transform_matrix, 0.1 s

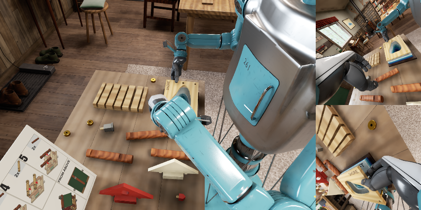R 277 -293 79, 19 98 -3, 12 -5 -99, 2, tips 18 37 124, 21 55 125, 3 53 123. L 432 45 233, 2 -18 -98, -12 98 -18, 43, tips 15 -18 124, 21 -76 125, 4 -76 125. Base. Camera 525 466 748, -14 -68 -72, -98 20 1
right matrix: 0.974 0.121 0.194 0.277 -0.189 -0.049 0.981 -0.293 0.128 -0.991 -0.025 0.079; gripper: 0.002; thumb: 0.018 0.037 0.124; index: 0.021 0.055 0.125; middle: 0.003 0.053 0.123
left matrix: -0.992 -0.122 0.020 0.432 -0.124 0.976 -0.180 0.045 0.002 -0.181 -0.983 0.233; gripper: 0.043; thumb: 0.015 -0.018 0.124; index: 0.021 -0.076 0.125; middle: 0.004 -0.076 0.125
base: 0.000 0.000 0.000

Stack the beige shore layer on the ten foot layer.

right matrix: 0.973 0.110 0.202 0.277 -0.191 -0.101 0.976 -0.294 0.128 -0.989 -0.077 0.078; gripper: 0.000; thumb: 0.022 0.072 0.104; index: 0.019 0.031 0.112; middle: 0.004 0.044 0.118
left gripper: 0.042; index: 0.022 -0.076 0.125; middle: 0.004 -0.075 0.125
